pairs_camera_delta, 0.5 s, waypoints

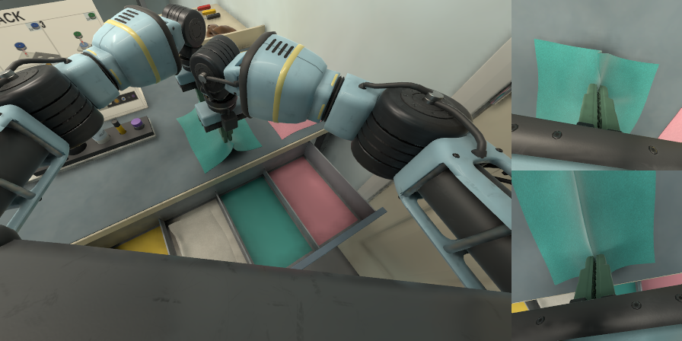R -80 -93 521, -5 46 89, 87 -41 26, 2. L -160 -213 599, -1 52 85, 87 -42 26, 2. Base. Head 6 57. Camera 1243, 0 -54 -84

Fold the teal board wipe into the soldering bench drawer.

R: position x=+0 y=-21 z=-33 rotation rx=+1.4 ry=-0.8 rz=+0.5 grip=-2 | L: position x=+1 y=-22 z=-35 rotation rx=+1.1 ry=-0.6 rz=+0.4 grip=-2 | base forward=+0 left=+0 turn_left=+0.0 | head pan=+0.1 tilt=-0.1
